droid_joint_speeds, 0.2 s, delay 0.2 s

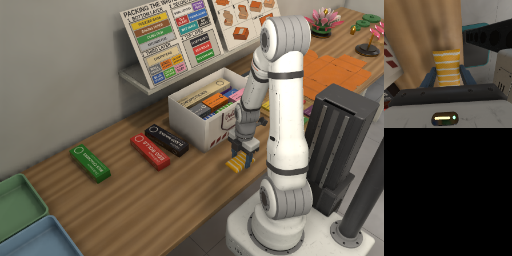R joints 122 19 142 0 19 62, -109 -275 75, 0 1 -100, 6 100 1, 57. Torso joints 481. Base. Camera 620 241 986, -52 -55 -65, -73 68 0

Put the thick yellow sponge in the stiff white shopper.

[0.04, -0.16, -0.35, 0.00, 0.51, -0.09, 0.57, 0.000, 0.000, 0.000, 0.00]
